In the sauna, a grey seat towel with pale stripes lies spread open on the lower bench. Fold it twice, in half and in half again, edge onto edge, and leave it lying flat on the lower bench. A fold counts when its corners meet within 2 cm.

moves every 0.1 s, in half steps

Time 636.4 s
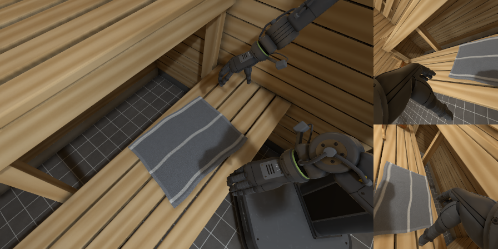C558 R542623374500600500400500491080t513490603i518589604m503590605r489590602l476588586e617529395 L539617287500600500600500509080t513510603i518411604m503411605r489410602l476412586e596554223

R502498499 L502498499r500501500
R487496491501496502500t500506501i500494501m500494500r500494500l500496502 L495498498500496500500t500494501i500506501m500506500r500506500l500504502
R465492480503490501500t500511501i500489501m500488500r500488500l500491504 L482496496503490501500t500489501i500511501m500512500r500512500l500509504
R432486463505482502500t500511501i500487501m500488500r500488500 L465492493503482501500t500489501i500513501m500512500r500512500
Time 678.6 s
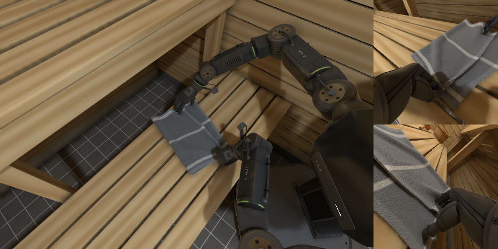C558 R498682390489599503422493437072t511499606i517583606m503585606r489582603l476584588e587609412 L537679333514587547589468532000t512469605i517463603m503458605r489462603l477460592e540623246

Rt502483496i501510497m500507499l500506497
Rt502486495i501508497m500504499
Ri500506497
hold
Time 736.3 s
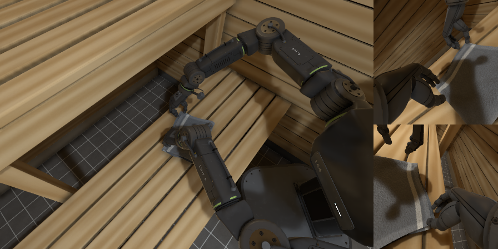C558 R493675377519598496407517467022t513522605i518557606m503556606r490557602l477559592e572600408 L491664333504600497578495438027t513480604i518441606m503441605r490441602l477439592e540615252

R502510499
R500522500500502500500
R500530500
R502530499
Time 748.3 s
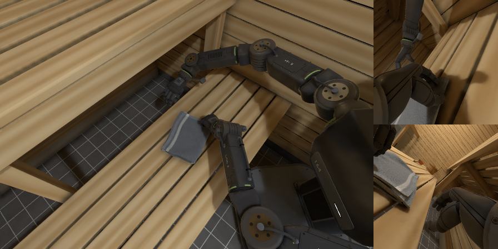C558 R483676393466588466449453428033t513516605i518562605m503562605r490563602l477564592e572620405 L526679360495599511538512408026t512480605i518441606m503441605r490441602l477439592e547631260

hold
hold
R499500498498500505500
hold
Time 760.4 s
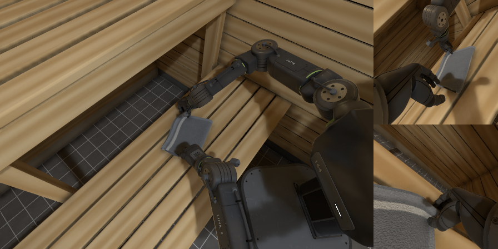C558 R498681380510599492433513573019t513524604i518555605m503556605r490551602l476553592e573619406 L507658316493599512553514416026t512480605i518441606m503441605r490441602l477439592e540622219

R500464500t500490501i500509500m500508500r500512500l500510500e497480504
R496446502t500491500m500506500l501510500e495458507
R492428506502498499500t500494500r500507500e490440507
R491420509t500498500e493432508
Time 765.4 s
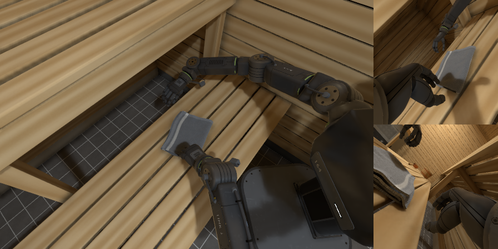C558 R481677393458582461453444432037t512514605i518564605m503564605r490564602l477566592e573631402 L507658316493599512553514416026t512480605i518441606m503441605r490441602l477439592e540622219

R526490458492492493500e522504509
R536492439488490490500e534512510
R541496434487488491500e536520504
R534504447e529524499
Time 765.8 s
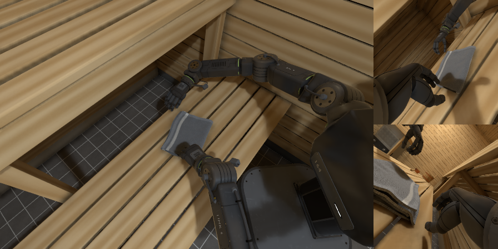C558 R486676384464582455454442432037t512514605i518564605m503564605r490564602l477566592e578632404 L507658316493599512553514416026t512480605i518441606m503441605r490441602l477439592e540622219

R526512462e520524494
R514514479e510522493
R508512489e504520491
R504506495
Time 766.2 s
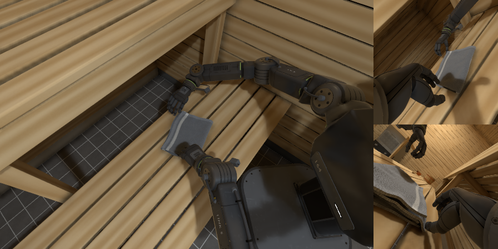C558 R488678381465581453455441433037t512514605i518564605m503564605r490564602l477566592e580635403 L507658316493599512553514416026t512480605i518441606m503441605r490441602l477439592e540622219

hold
hold
hold
R504500498
R506500499
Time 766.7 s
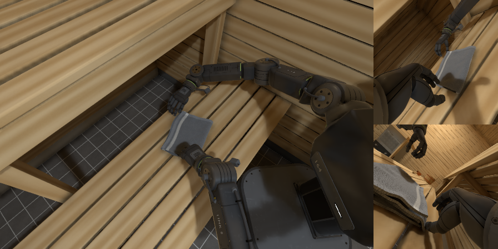C558 R489678380465581453455441433037t512514605i518564605m503564605r490564602l477566592e581636403 L507658316493599512553514416026t512480605i518441606m503441605r490441602l477439592e540622219

R508500498e505510497
R509498495e507512496
R510498493e509514495
R511496495e510512497
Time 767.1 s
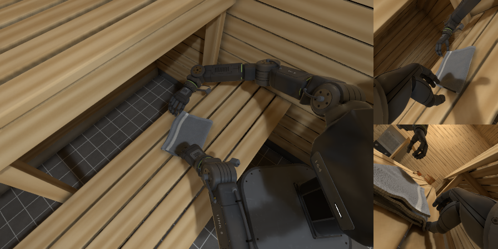C558 R490678380466581453455441433037t512515604i518564605m503564605r490564602l477566592e582637403 L507658316493599512553514416026t512480605i518441606m503441605r490441602l477439592e540622219

R509494495e508510498
Re505510497
hold
hold
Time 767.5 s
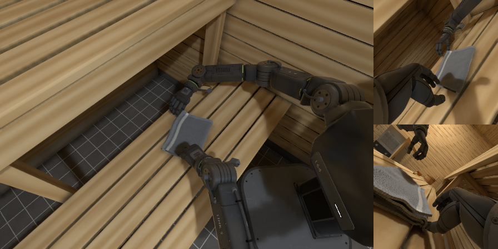C558 R490678380466581453455441433037t512515604i518564605m503564605r490564602l477566592e583638402 L507658316493599512553514416026t512480605i518441606m503441605r490441602l477439592e540622219

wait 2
R502496499
R500496500
R498494501
R496494502
R496494502
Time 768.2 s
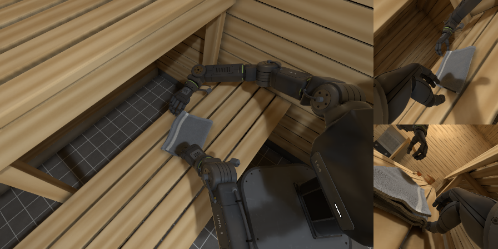C558 R490678380466581452455441433037t512515604i518564605m503564605r490564602l477566592e583639402 L507658316493599512553514416026t512480605i518441606m503441605r490441602l477439592e540622219

R496492505
R496492505
R494490505
R490488507499500498500
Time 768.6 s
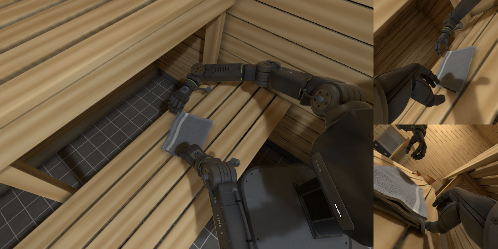C558 R489677381465581452455441433037t512515604i518564605m503564605r490564602l477566592e582638402 L507658316493599512553514416026t512480605i518441606m503441605r490441602l477439592e540622219

R487484509
R488486508
hold
hold
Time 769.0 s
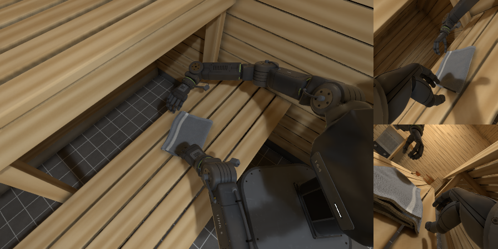C558 R487675382466581452454441433037t512515604i518564605m503564605r490564602l477566592e580638401 L507658316493599512553514416026t512480605i518441606m503441605r490441602l477439592e540622219

hold
R502496499
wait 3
R500472500504500498500t500494500i500505500m500506500r500506500l500505500 L499486494t500505500i500495500m500495501r500495500l500495500
R497444499509500495500t500490500i500510500m500510500r500511500l500508500 L498474487t500511500i500489500m500489501r500489500l500490500
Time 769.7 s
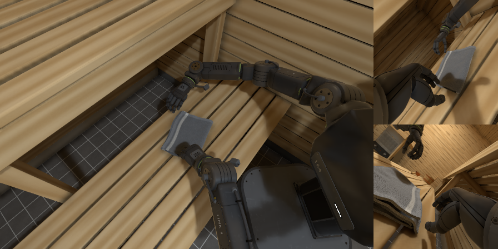C558 R487674382466581452454442433039t512514605i518565605m503565605r490565602l477567592e580638402 L507658316493599512553514416027t512481605i518440606m503441605r490440602l477438592e540622218

R492406497514500493500 L494456480t500515500i500485500m500485500r500488501l500485500
R487384493520500490500 L494442474r500489500e496464479
R486378489520500487500l500502499 L493436472e496462479
R486388487520500487500 L494438474e496458479
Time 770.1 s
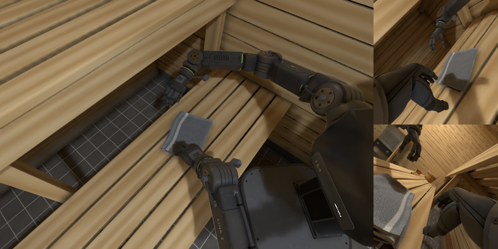C558 R486662382470586458452449429056t512505605i518574605m503574605r490575602l477574592e580628406 L506652314493599512553514416055t512494605i518427606m503427605r490428603l477424591e540618216

R488408486517500489500 L495448478e498468483
R489432488512500494500 L495460482
R493458490507500496500 L498474487
hold
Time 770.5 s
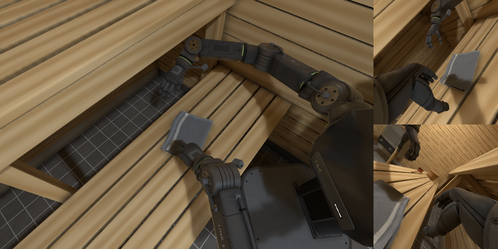C558 R484648380475591467450458424056t512505604i518574605m503574605r490575602l478573592e577622407 L505644310493599512553514416057t512496605i518426606m503426605r490426602l477424592e539613213

hold
hold
L502498499
hold
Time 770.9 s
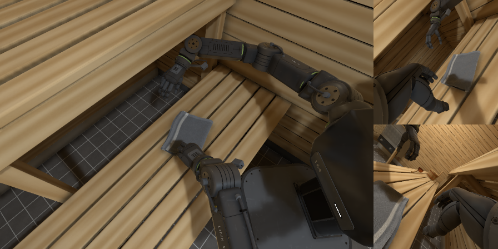C558 R483647380475591467449459424056t512505604i518574605m503574605r490575602l478573592e577622407 L505643310493599512553514416057t512496605i518426606m503426605r490426602l477424592e539613213

hold
hold
hold
hold
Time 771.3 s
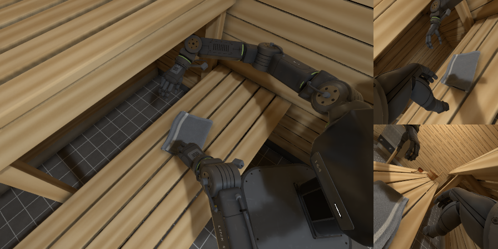C558 R483647380475591467449459424056t512505604i518574605m503574605r490575602l478573592e577622407 L505643310493599512553514416057t512496605i518426606m503426605r490426602l477424592e539613213

hold
hold
hold
hold
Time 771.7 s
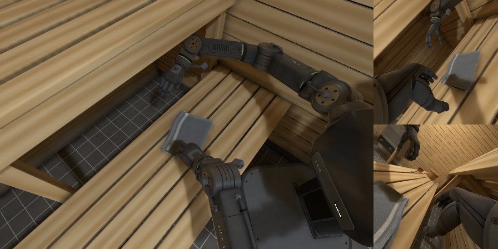C558 R483647380475591467449459424056t512505604i518574605m503574605r490575602l478573592e577622407 L505643310493599512553514416057t512496605i518426606m503426605r490426602l477424592e539613213

done
